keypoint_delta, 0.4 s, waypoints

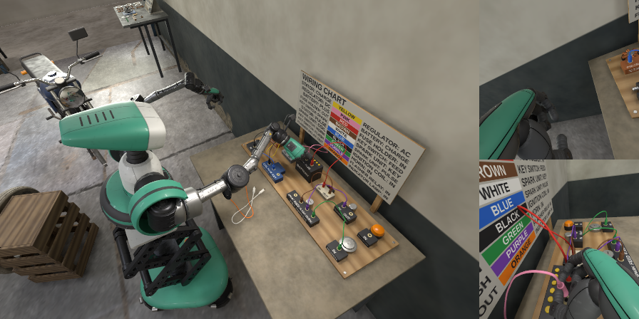R 264 861 833, 67 72 18, 32 -6 -95, 0, tips 17 35 106, 19 55 108, 7 45 62, -10 44 55, -22 42 51. L -190 761 1144, 7 100 -6, -69 0 -72, 13, tips 17 -27 106, 18 -67 107, 6 -44 74, -10 -40 66, -22 -39 59. Base. Camera 984, -6 72 69, 100 8 0

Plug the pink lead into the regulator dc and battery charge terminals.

R501505496502497505499499513t502509496i502492495m500500500r500500500l500500500 L500500500497500497503500503t500500499i500500500m500500499r500500500l500500500 B500500500
